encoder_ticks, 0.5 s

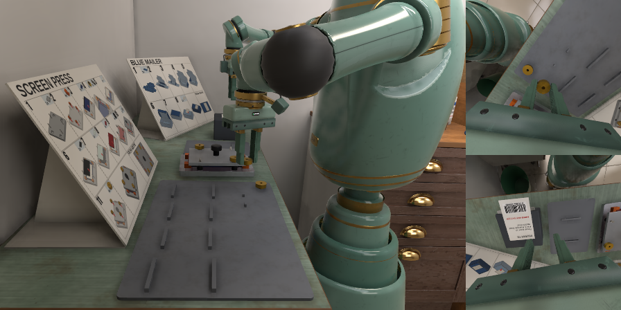R joints 75 72 -65 133 126 -119 92, 361 -299 162, 0 0 -100, -13 99 0, 40. L joints 84 40 -93 130 107 -106 61, 346 134 85, -1 0 -100, 89 45 0, 25. Torso joints 302. Base. Camera 429 876 334, -6 -95 -31, -100 5 5
2897,2867,1303,3564,3481,698,3093,40,3002,2508,990,3530,3268,838,2743,25,302,0,0,2048

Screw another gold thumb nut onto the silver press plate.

2897,2867,1303,3564,3481,699,3093,40,3033,2454,973,3459,3273,866,2963,23,302,0,0,2048
